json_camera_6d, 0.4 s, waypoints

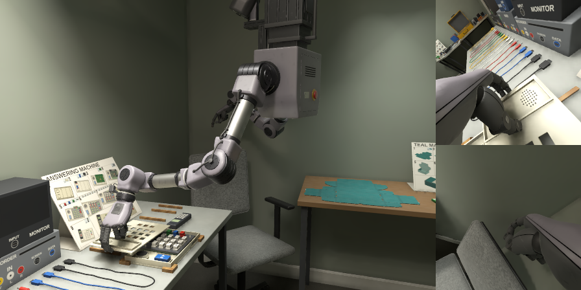R 26 -116 2031, 0 99 14, -83 -7 55, 0, tips 33 78 94, 26 110 121, 5 40 64, -11 37 59, -27 36 54. L -343 326 1108, 5 97 25, 36 -25 90, 60, tips 15 -8 125, 24 -84 125, 5 -84 125, -12 -42 56, -28 -40 51. Base. Camera 543, -1 -99 -14
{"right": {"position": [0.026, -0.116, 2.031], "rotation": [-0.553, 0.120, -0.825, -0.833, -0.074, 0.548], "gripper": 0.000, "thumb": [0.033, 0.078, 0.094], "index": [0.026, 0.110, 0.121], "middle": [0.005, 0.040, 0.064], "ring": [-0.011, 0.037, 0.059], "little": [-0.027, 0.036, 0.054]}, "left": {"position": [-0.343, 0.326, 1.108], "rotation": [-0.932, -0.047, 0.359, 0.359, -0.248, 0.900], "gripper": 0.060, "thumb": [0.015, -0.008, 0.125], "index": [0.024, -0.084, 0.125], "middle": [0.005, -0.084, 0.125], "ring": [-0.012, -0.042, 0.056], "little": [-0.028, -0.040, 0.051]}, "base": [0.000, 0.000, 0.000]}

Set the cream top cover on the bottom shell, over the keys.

{"right": {"position": [0.026, -0.116, 2.031], "rotation": [-0.553, 0.121, -0.824, -0.833, -0.074, 0.548], "gripper": 0.000, "thumb": [0.033, 0.078, 0.094], "index": [0.027, 0.110, 0.121], "middle": [0.005, 0.040, 0.064], "ring": [-0.011, 0.037, 0.059], "little": [-0.027, 0.036, 0.054]}, "left": {"position": [-0.286, 0.329, 1.083], "rotation": [-0.948, -0.035, 0.317, 0.315, -0.259, 0.913], "gripper": 0.045, "thumb": [0.018, -0.042, 0.119], "index": [0.023, -0.069, 0.124], "middle": [0.005, -0.068, 0.122], "ring": [-0.012, -0.042, 0.056], "little": [-0.027, -0.040, 0.051]}, "base": [0.000, 0.000, 0.000]}
